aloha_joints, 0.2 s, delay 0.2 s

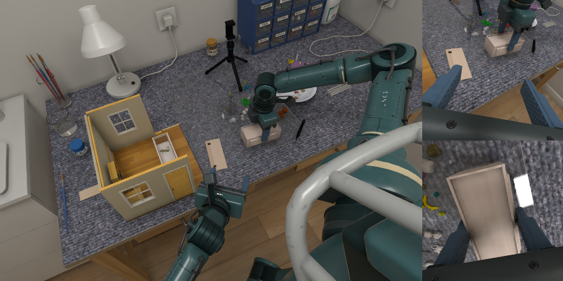R joints 49 101 -71 109 91 -67 149, 300 -514 47, 1 0 -100, -63 78 0, 59. L joints 72 4 -89 106 46 -34 29, 321 -252 165, 8 -90 -44, -100 -8 0, 80. Torso joints 305. Camera 198 72 810, 27 -52 -81, -93 -36 -7
[1.253, 0.076, -1.559, 1.857, 0.800, -0.595, 0.512, 0.73, 0.858, 1.771, -1.239, 1.898, 1.581, -1.172, 2.608, 0.53, 0.305]

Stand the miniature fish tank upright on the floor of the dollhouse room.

[1.253, 0.076, -1.559, 1.857, 0.800, -0.594, 0.512, 0.73, 0.850, 1.762, -1.247, 1.883, 1.577, -1.155, 2.611, 0.72, 0.305]
